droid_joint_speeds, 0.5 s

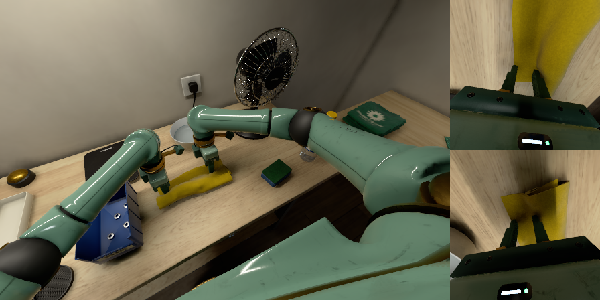R joints 67 25 -80 79 106 -107 -4, 474 -137 20, -13 0 -99, -99 -1 13, 31. L joints 53 8 -61 77 90 -123 9, 460 32 18, -5 0 -100, -100 -1 5, 31. Torso joints 403. Base. Head -25 50. Camera 115 -33 556, 58 -27 -77, -42 -91 0

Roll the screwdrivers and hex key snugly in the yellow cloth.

[-0.01, -0.01, -0.01, -0.03, 0.02, -0.01, 0.01, 0.72, -0.01, 0.00, -0.01, 0.00, -0.02, 0.02, 0.00, 0.72, 0.000, 0.000, 0.000, 0.000, 0.00, 0.00]
